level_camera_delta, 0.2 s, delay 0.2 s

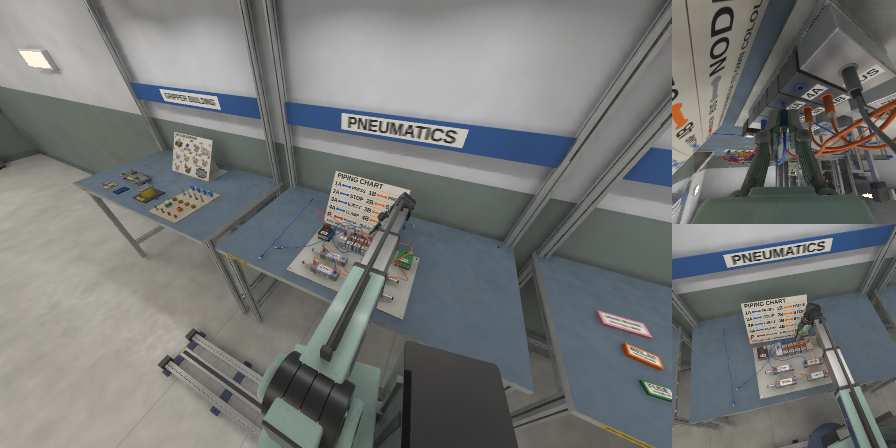R 182 762 817, -57 82 -5, 8 0 -100, 10. Base. Camera 852, 0 65 76, 100 0 0

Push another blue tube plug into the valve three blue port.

R500508500500500500490 B500500500
